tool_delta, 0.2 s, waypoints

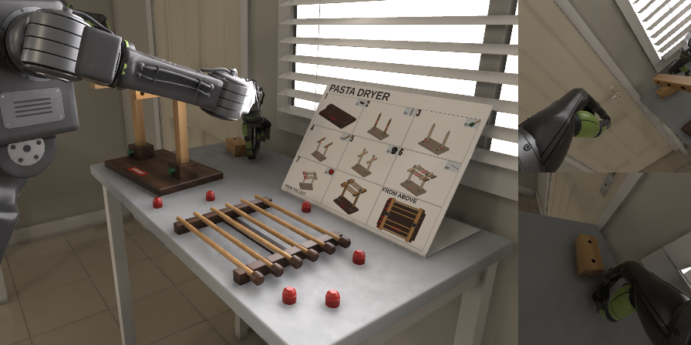R -22 368 1277, -1 100 0, 25 1 97, 25, tips 15 26 124, 24 67 125, 6 67 125, -10 40 62, -21 40 56. L -478 63 1410, 37 91 21, -79 42 -45, 0, tips 14 -45 124, 17 -53 125, 6 -45 63, -10 -43 56, -22 -42 51. Base. Camera 401, 0 33 95, 100 0 0

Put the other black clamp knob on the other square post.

R504500466499500498485t502520494i498489497m500490496r500500497l500500499 L500500500t503478490i504522489m500500500r500500500l501501500 B500500500
